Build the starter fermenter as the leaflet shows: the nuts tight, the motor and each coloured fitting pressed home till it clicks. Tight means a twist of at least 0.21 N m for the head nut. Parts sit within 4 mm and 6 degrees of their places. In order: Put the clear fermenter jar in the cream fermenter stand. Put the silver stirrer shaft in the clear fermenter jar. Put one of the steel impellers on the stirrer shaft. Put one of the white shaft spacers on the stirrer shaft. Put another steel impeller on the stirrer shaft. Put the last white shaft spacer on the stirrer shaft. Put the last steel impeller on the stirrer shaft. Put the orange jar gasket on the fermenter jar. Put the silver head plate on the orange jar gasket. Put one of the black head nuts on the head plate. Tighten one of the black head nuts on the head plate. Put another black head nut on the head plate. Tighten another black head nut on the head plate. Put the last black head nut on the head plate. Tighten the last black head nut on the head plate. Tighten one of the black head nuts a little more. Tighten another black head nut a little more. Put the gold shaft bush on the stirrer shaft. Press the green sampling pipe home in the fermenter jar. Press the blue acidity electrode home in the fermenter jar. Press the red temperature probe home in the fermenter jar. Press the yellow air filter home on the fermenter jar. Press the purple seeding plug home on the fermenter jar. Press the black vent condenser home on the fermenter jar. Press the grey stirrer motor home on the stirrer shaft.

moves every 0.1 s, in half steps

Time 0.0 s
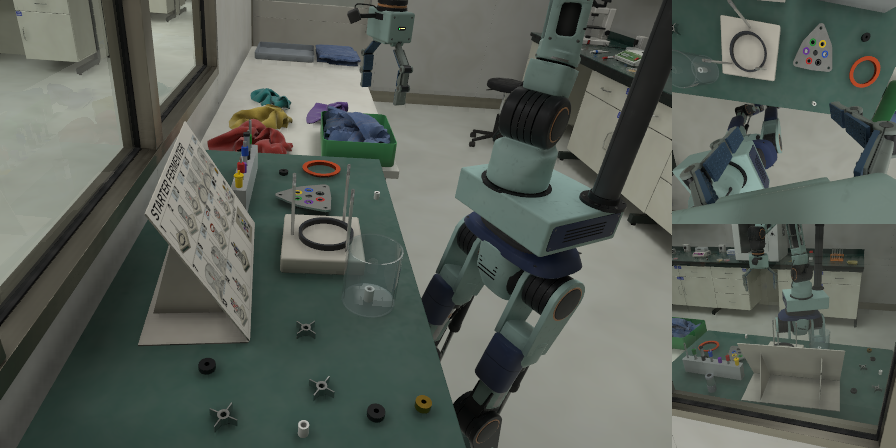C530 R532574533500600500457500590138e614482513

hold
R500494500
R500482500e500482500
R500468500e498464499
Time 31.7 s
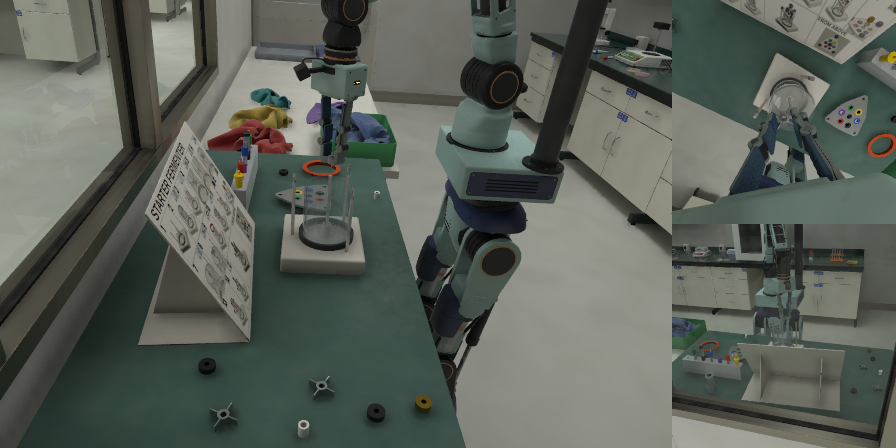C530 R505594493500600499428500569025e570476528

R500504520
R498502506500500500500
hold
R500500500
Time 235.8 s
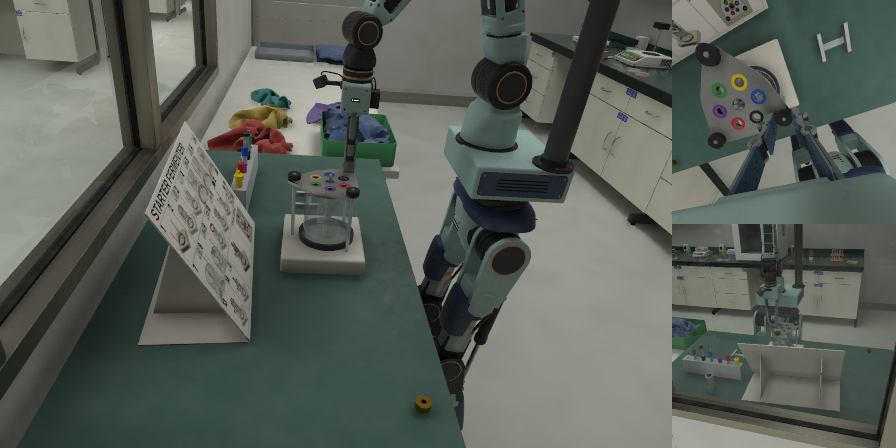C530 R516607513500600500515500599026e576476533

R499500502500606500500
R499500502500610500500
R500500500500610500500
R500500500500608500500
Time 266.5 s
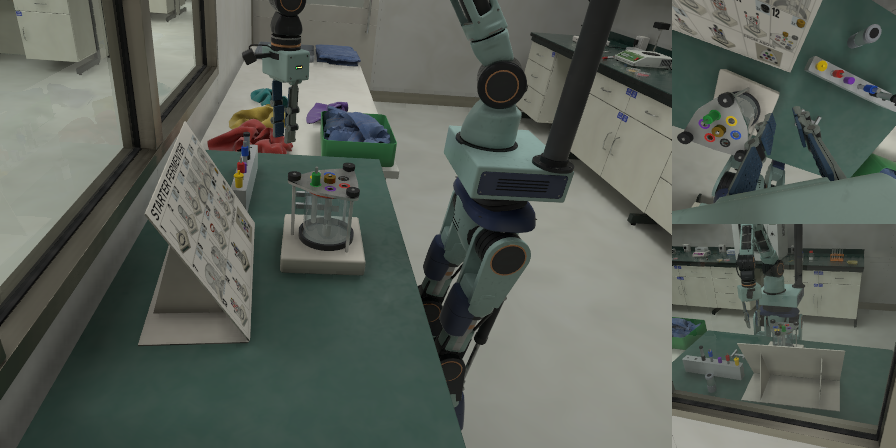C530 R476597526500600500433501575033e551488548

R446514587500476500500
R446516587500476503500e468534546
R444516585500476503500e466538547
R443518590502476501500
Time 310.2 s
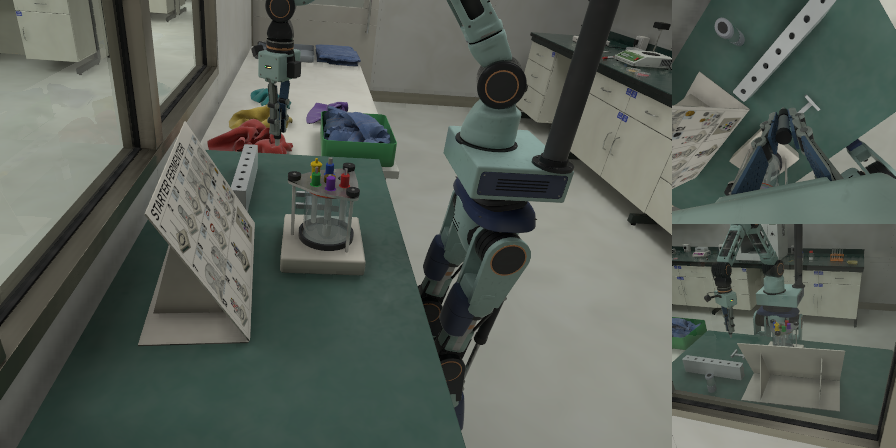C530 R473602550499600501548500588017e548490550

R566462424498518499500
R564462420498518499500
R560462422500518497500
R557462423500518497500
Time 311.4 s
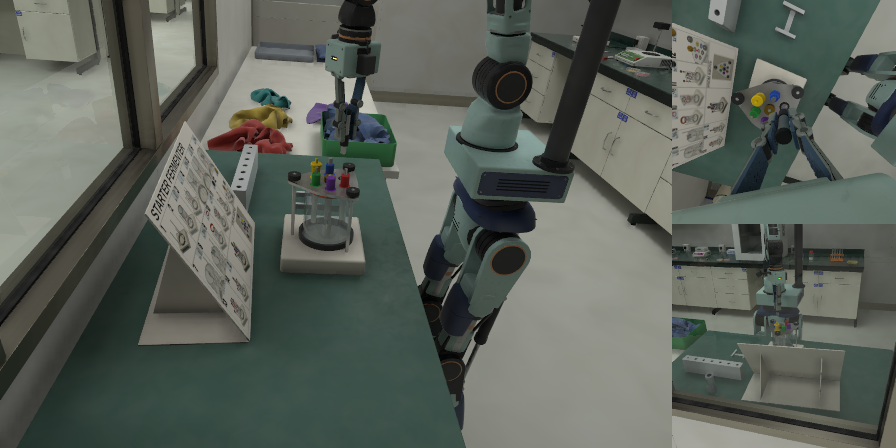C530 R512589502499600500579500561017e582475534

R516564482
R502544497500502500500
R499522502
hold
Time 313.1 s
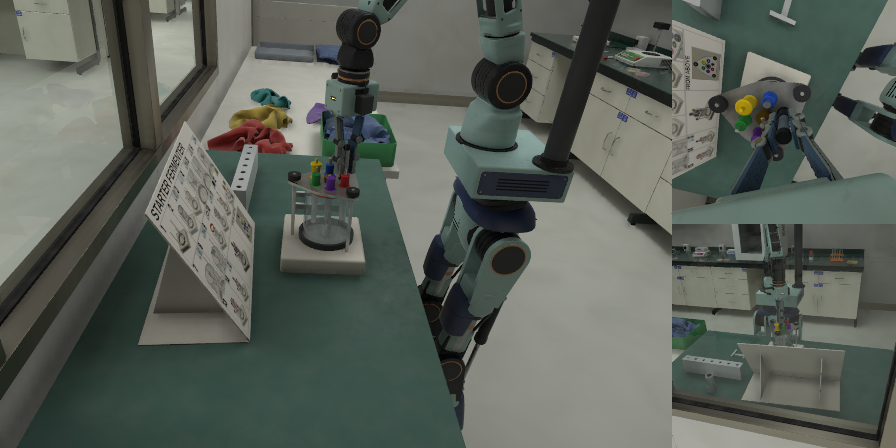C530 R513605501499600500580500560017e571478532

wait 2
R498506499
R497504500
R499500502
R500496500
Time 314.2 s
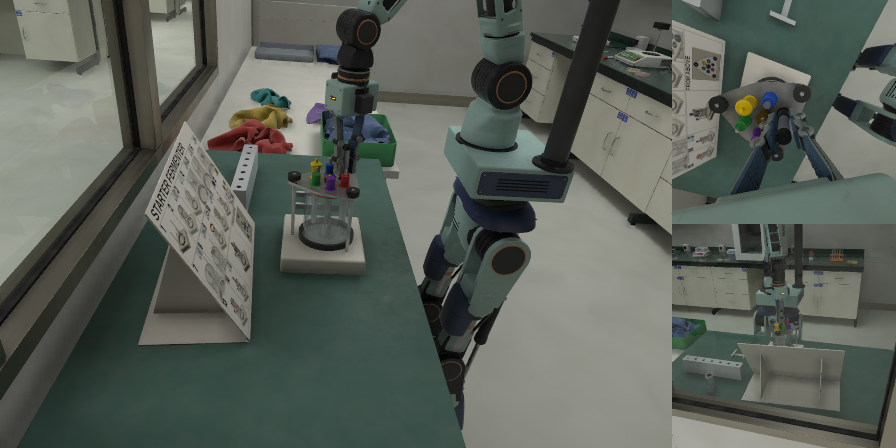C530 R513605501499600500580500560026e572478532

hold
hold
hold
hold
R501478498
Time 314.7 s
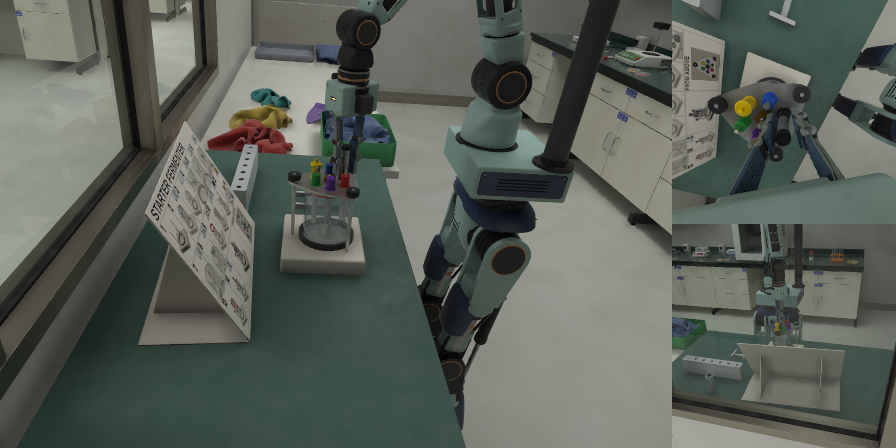C530 R513605501500600500580500560026e572478532

R502454497
R503434500
R500426503
R499422504
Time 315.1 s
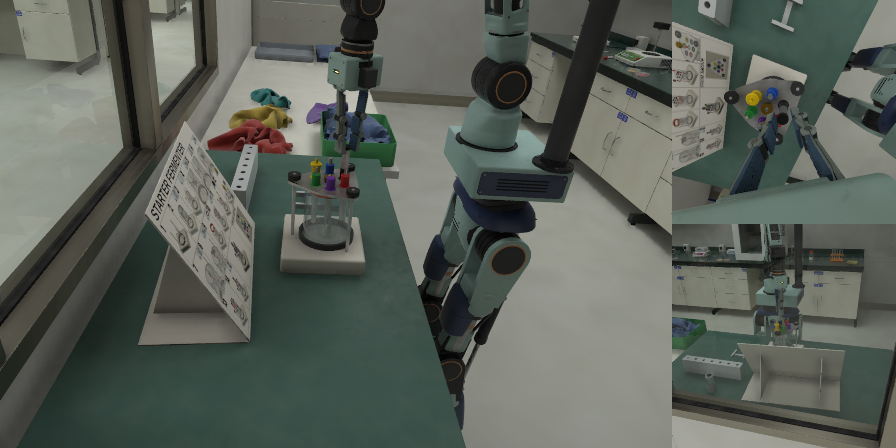C530 R513590501499600500580501560026e580475533

R494430508501498498534
R463454521501490498500
R430480533500480500500
R411510542498476499500
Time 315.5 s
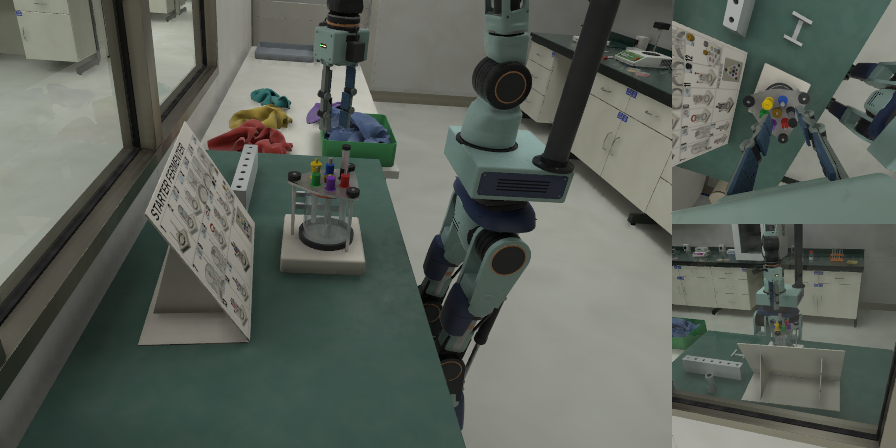C530 R503582507499600500573501568050e580475535

R413530546501474498500e420524512
R412536548500474500500
R414534545499476502500
R413534546500476503500
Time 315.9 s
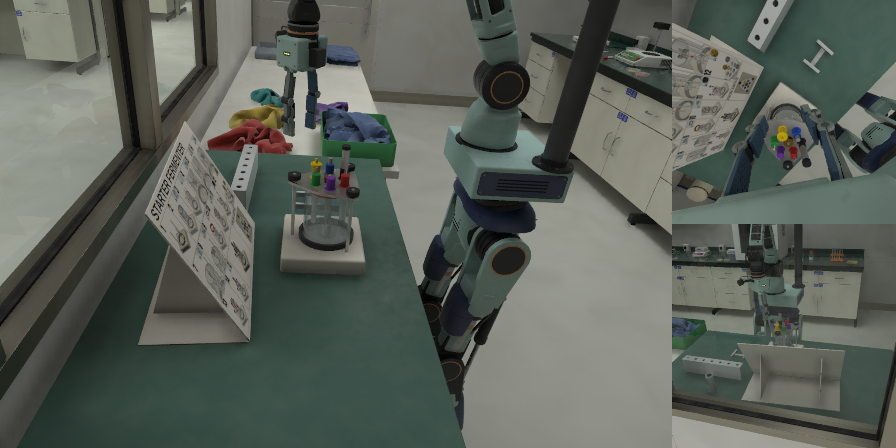C530 R484589517501600500559500581060e563481537

R411534545500474503500
R407532544500474503500
R404532545500474503500
R409534545500476503500
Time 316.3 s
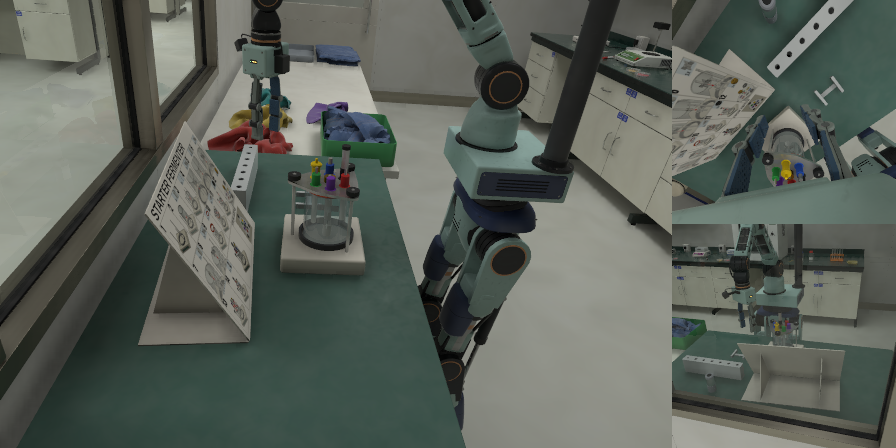C530 R464596527500600500542500591060e546491541

R409536548500476503500
R409534545500474503500
R410534544500474503500
R417542541499476502500
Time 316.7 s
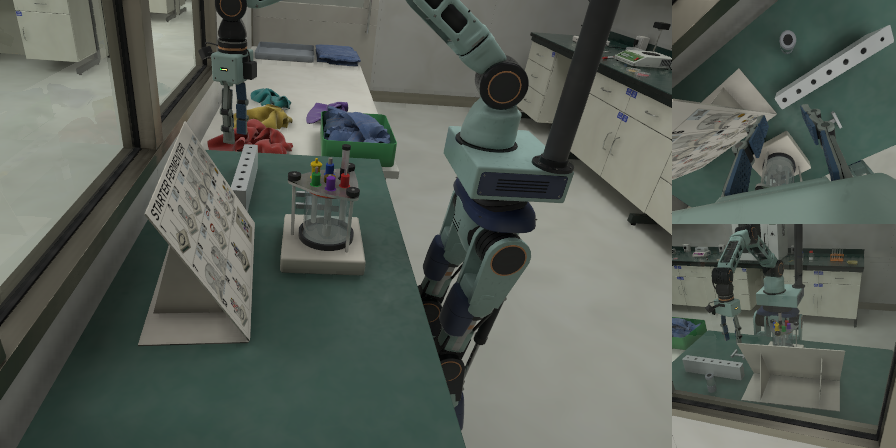C530 R445604537500600500525500597060e530506546

R423554539502476501500
R435566532500476503500
R452572522500478503500
R472562515500484503500
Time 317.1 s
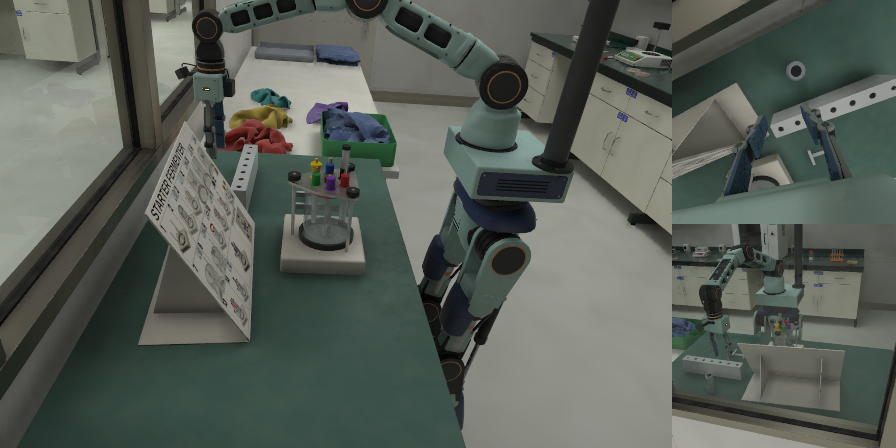C530 R433618544501600500508500600060e518526548

R488544504500492503500
R497522500
hold
hold
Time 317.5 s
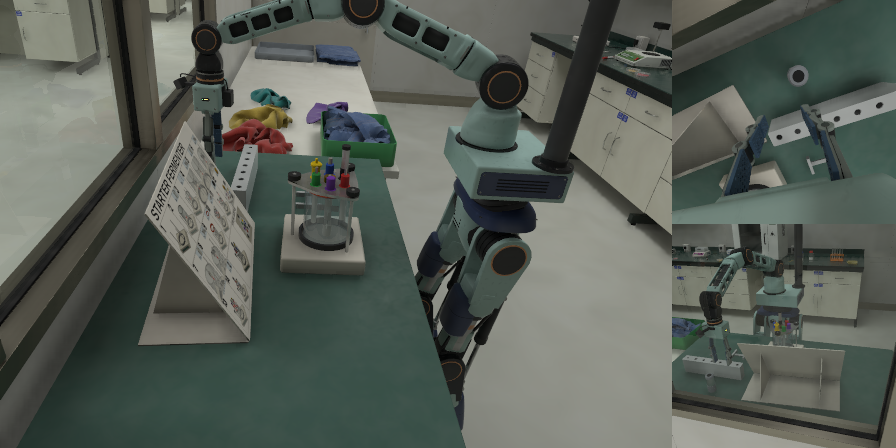C530 R432622544500600500506500600060e517530548

hold
hold
B506495500
B515487500
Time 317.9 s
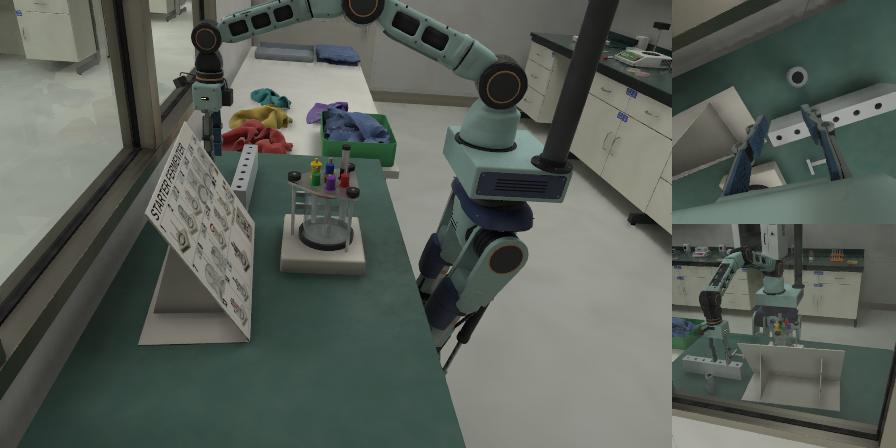C530 R431622545499600500506500600060e516529549

R496502502 B523479500
B526476500
B523478500
B515486500
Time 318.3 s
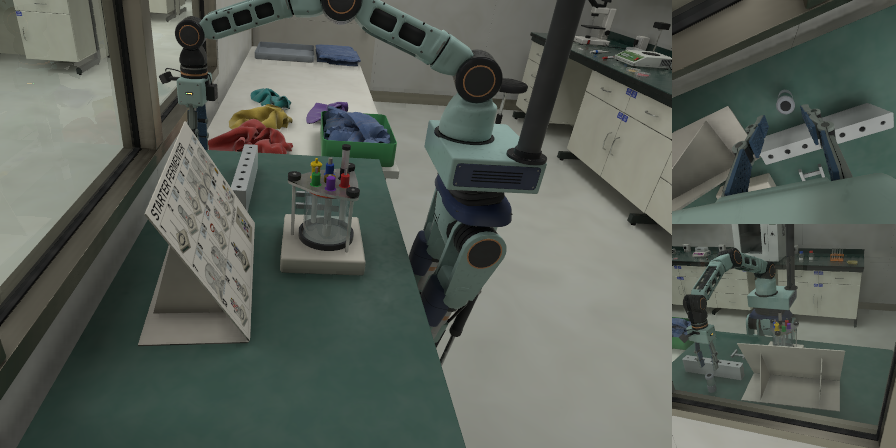C530 R420622555500600500506500600060e506530558

hold
hold
hold
hold
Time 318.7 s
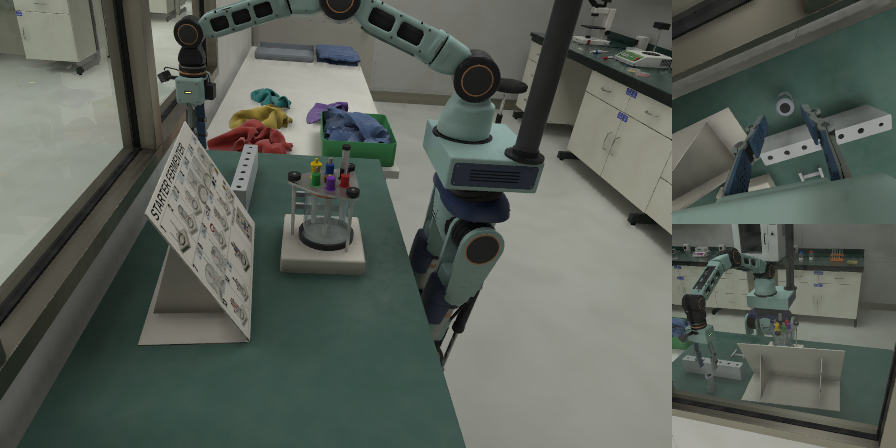C530 R419622555500600500506500600060e504530559

hold
hold
R502520501
R502542501
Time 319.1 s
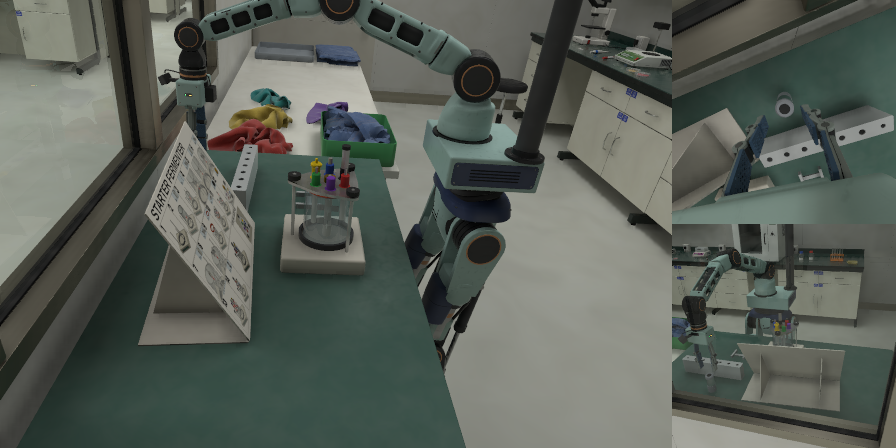C530 R420625555500600500506500600060e504530559

R498554503
R498552503
R497546500
R500538500
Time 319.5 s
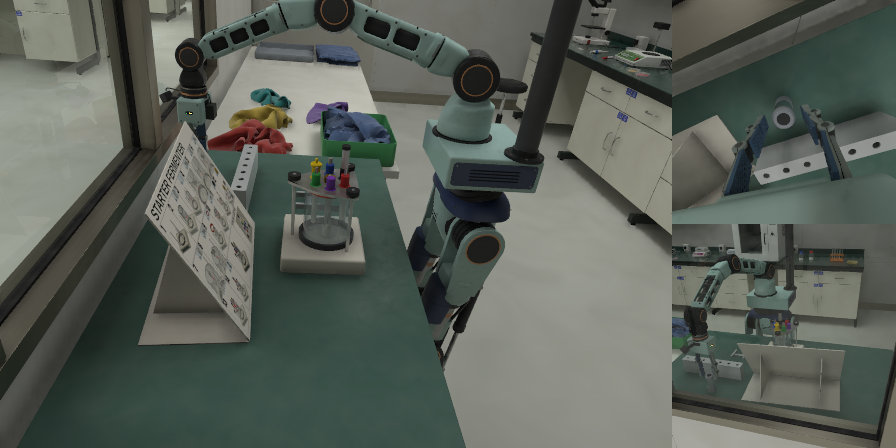C530 R419636555500600500506500600060e502536559

R500528500
R501520498
R501510498
hold
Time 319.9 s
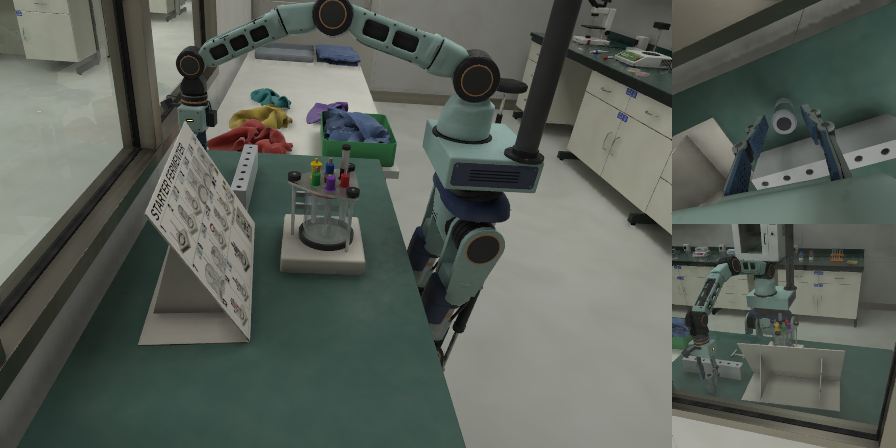C530 R419639555500600500506500600060e501538559

hold
R499500502500500500460
R499500502500500500460
R500500500500500500460
R500500500500500500460
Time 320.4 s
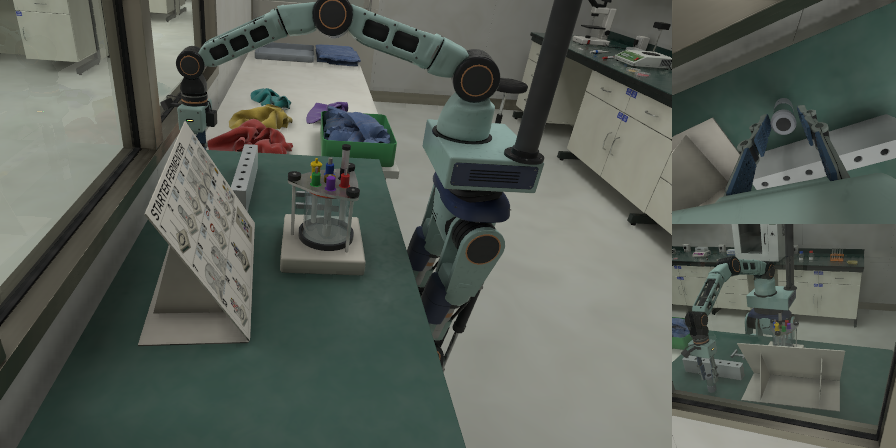C530 R419639555500600500506500600042e501538559

R500500500500500500460
R500500500500500500490
R500500500500500500490
R500500500500500500490
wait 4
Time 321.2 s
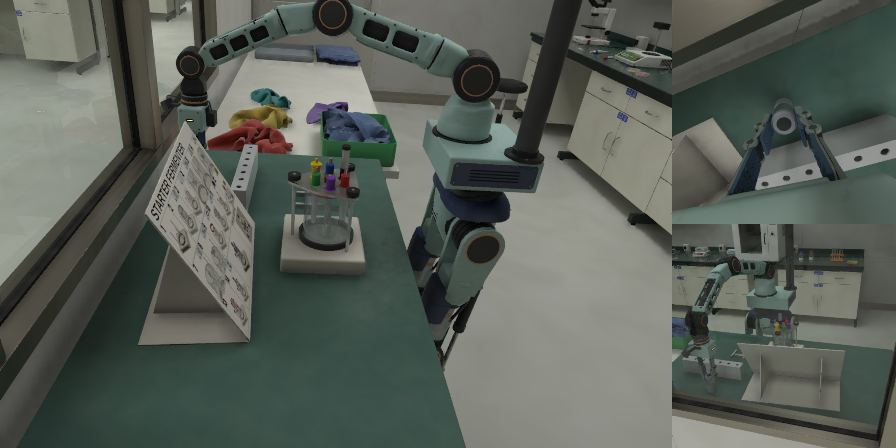C530 R419639555500600500506500600036e501538559

R501476498500498500500
R505452496
R518426486500494500500
R535420471500490500500
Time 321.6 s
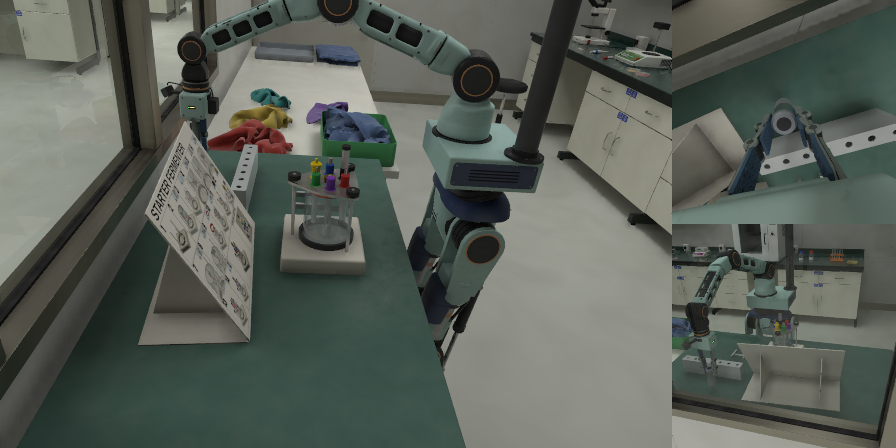C530 R422628553499600500502500600036e504531559

R553422459500488500500
R568434453500486497500
R575444450500486497500
R579446448500488497500
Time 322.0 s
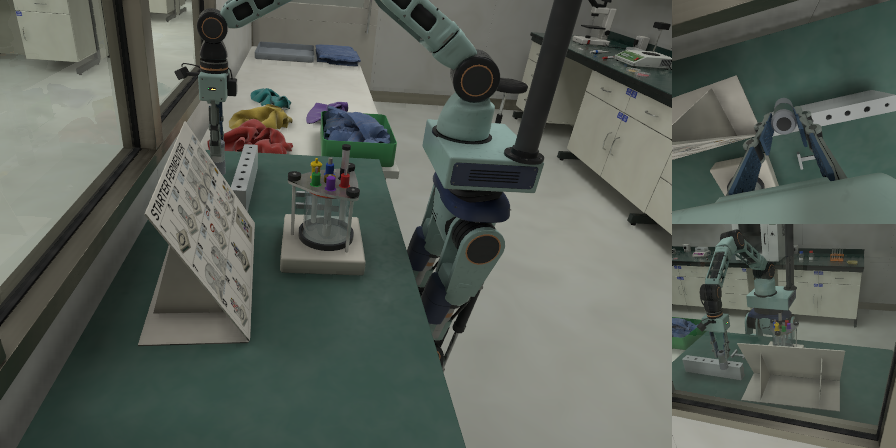C530 R437615543499600500492500600036e514511557

R580446446500488497500
R576444449500486497500
R578446450500486497500
R580448446498488499500
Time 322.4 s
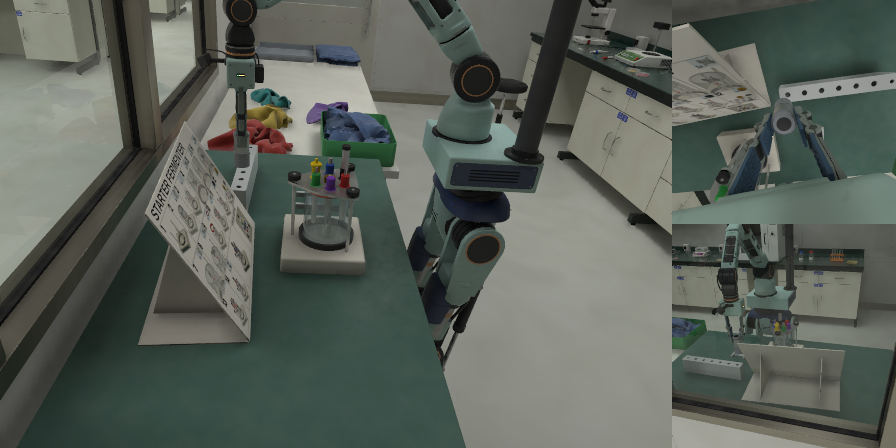C530 R454603532499600500483500598036e528495553

R577452447500488500500
R577452447501486498500e559458490
R580448446500486497500
R580444449500488497500
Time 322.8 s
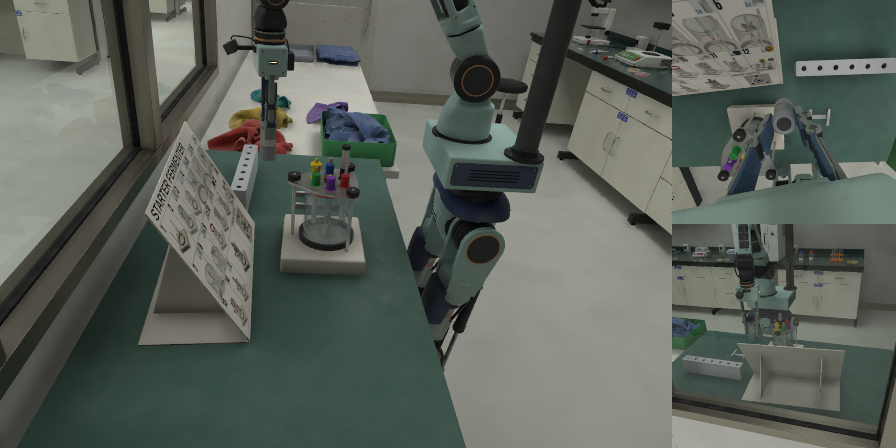C530 R471592520499600500473500596036e543485551

R577444447500488497500
R574446445500486497500
R574444445500486497500
R573444446498488499500
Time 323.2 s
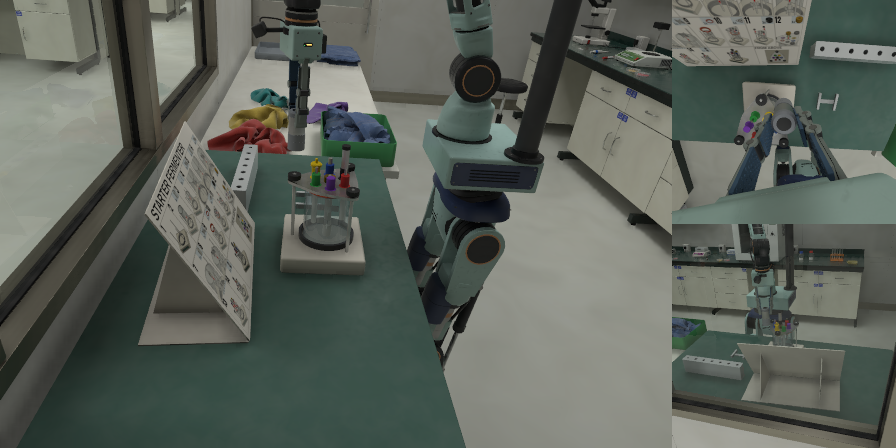C530 R487580508499600500464500593036e557478547

R573448449500488500500
R572456451501488498500
R566476456500490497500
R556500463498492499500
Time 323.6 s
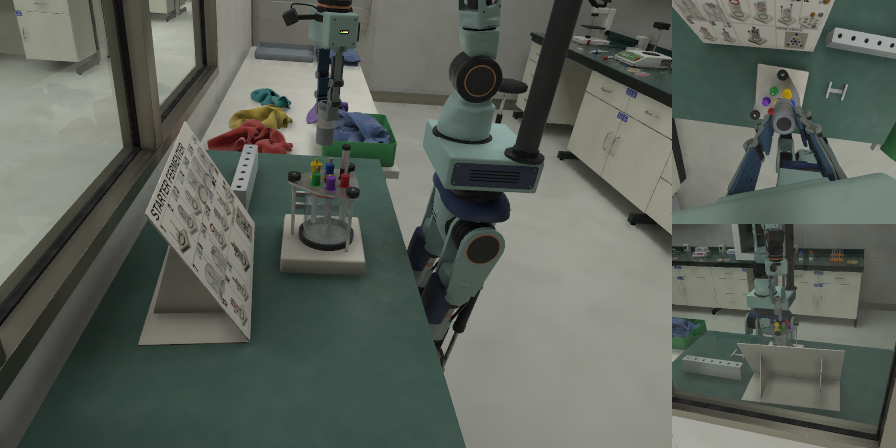C530 R502573498500600500456500590036e570475545

R532532476
R510556490
R498556499
R500542503
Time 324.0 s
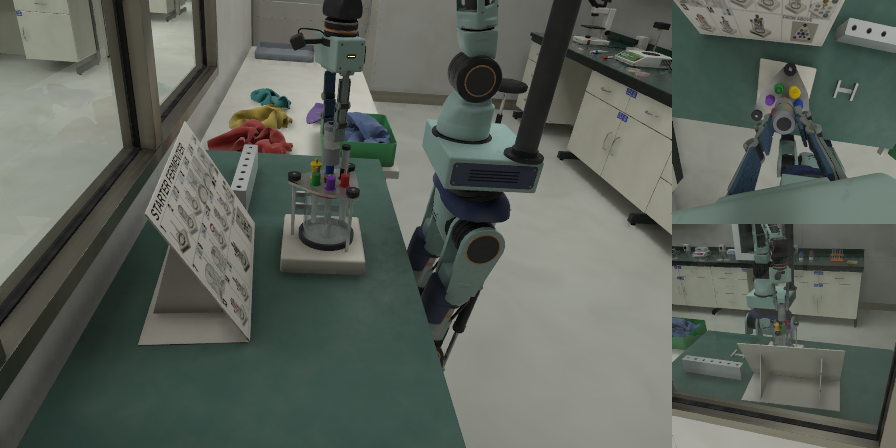C530 R505584496500600500455500589036e568475544

R504520501
R502506501
hold
hold
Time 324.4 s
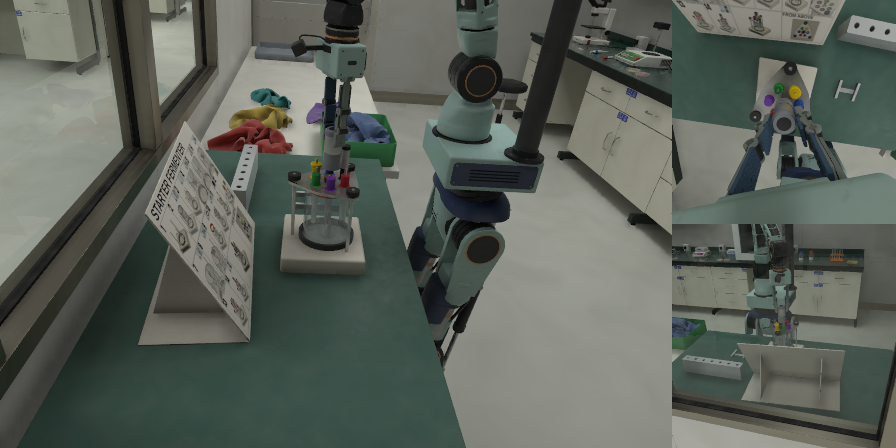C530 R505586496500600500455500589036e567475544

R500508500
R502518501
R499522502
R499518502
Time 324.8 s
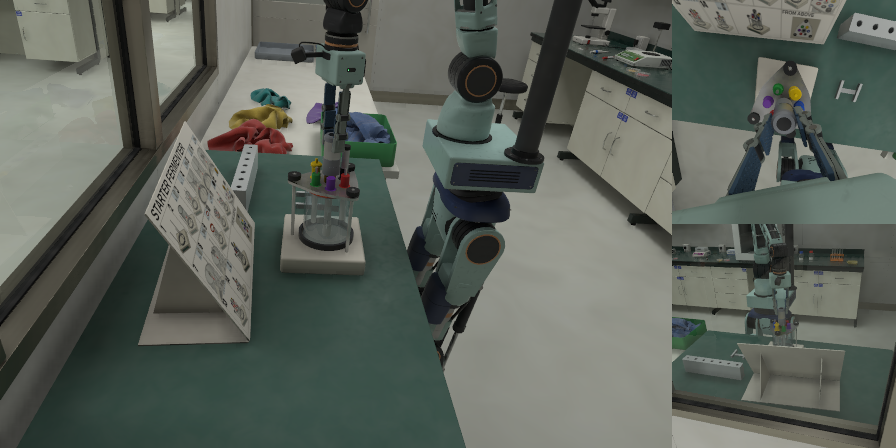C530 R505590497500600500455500589036e565476544

R500516500
R501516498
R500516500
R500514500
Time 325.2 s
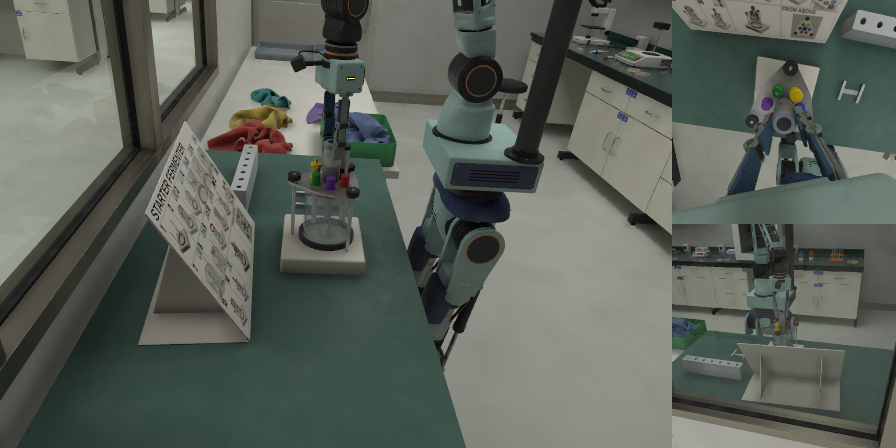C530 R505593497500600500455500589036e563476544

R500512500
R500512500
hold
hold
R499506502
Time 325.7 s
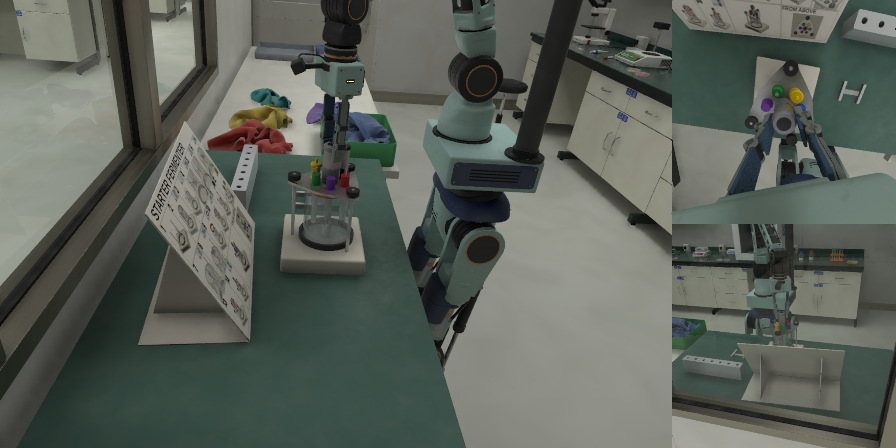C530 R505594496499600500455500589036e562477544

R499502502
R499500502
R499498502
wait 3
R499502502501498498515
R499502502501498498514
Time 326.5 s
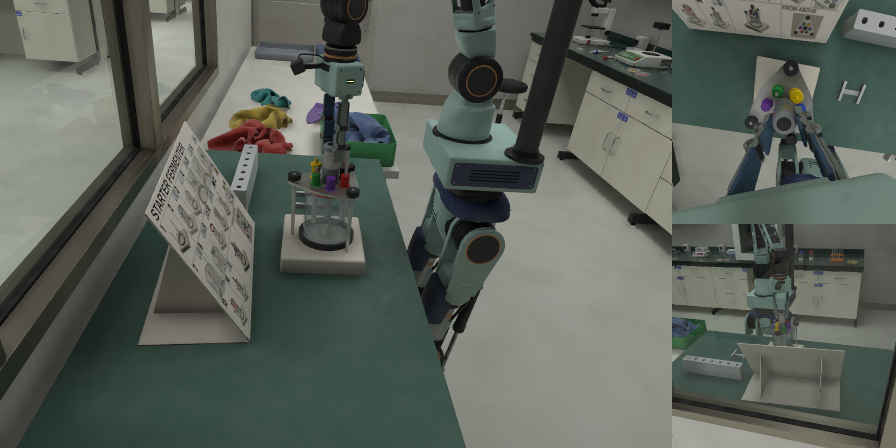C530 R505594497500600500455500589038e562477544

hold
hold
hold
hold
hold
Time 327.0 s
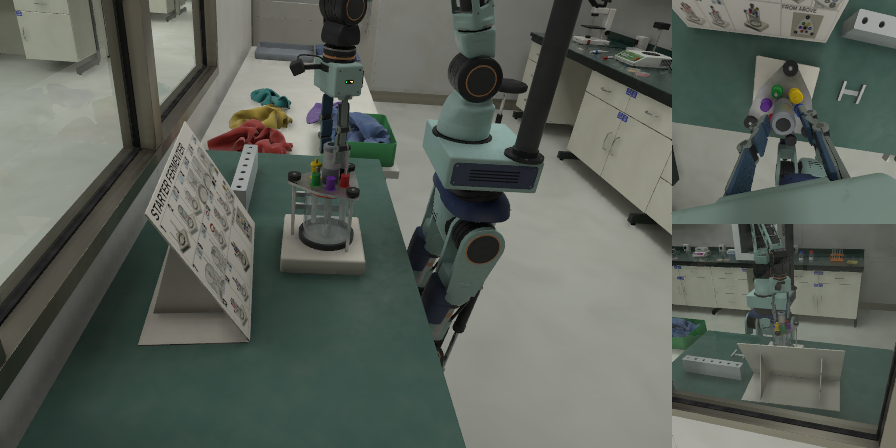C530 R505595497500600500454500589050e561477544

R500484500
R500464503
R500442503
R503430502500500500540
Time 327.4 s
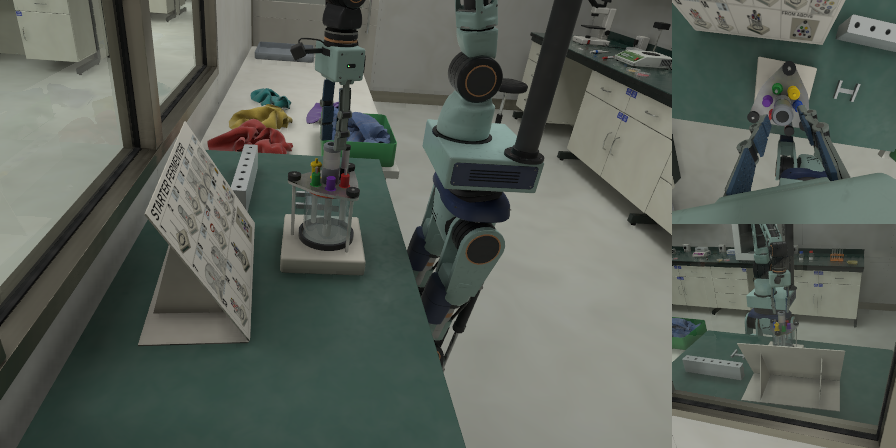C530 R505585497500600500454500589050e566476544

R506426502
R510432503
R515448506
R516466509
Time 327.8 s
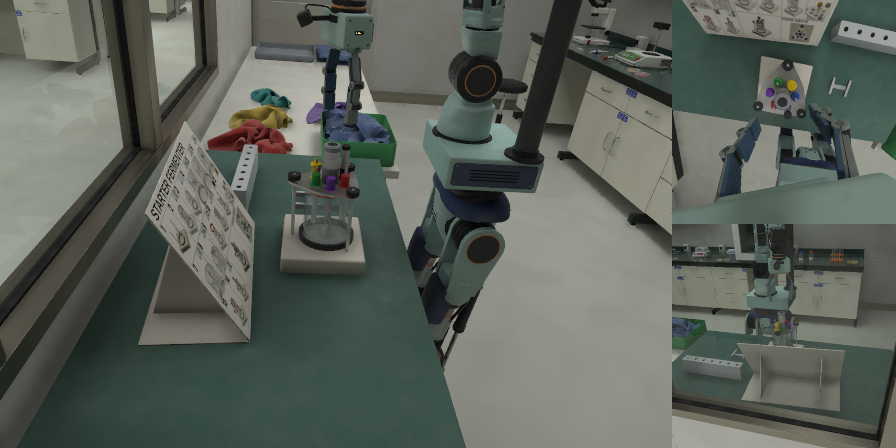C530 R508572498499600500454500589090e576474545

R511486505
hold
hold
R500500500
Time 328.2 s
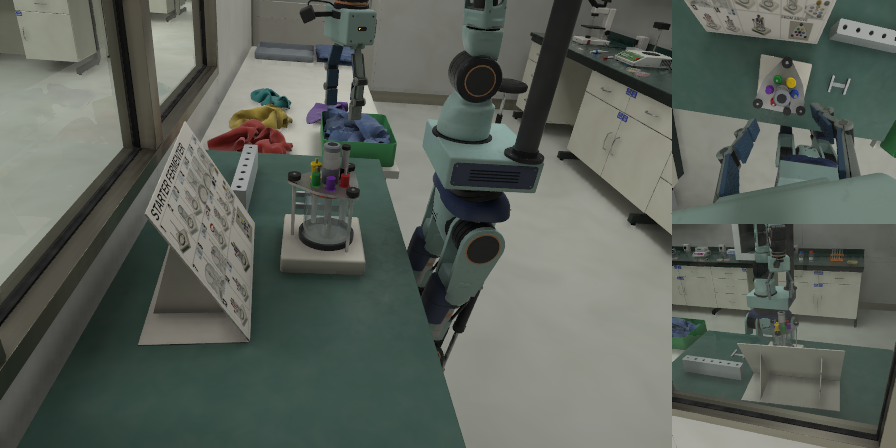C530 R509571498500600500454500589090e578473545

hold
hold
hold
hold
